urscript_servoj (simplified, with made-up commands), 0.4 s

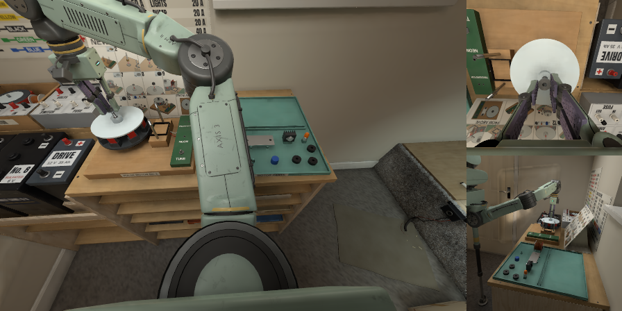R joints 1 115 -84 70 113 -103 71, 684 350 168, 0 0 -100, -3 100 0, 21. Torso joints 565. Base. Head -3 52. Camera 232 -4 468, 62 -4 -78, -6 -100 0
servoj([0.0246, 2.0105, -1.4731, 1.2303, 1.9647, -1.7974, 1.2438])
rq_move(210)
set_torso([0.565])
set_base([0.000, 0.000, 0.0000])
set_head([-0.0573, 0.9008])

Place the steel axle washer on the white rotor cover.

servoj([0.0313, 1.9962, -1.4761, 1.2491, 1.9553, -1.7847, 1.2506])
rq_move(230)
set_head([-0.0546, 0.8987])
